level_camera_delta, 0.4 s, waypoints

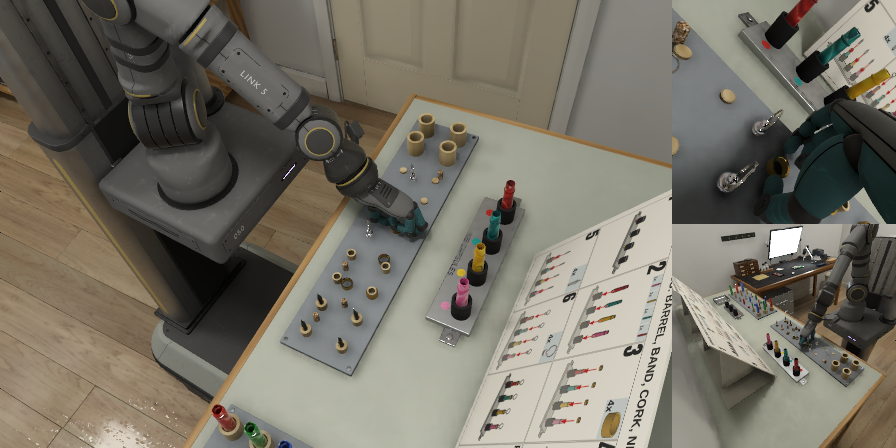R 6 777 547, 0 100 0, 88 0 -48, 14, tips 14 21 90, 14 58 91, 5 36 63. Base. Camera 1636, -9 80 59, 99 12 0

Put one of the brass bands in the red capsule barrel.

R500502500500500500495t501504500i501496500m500501500 B500500500
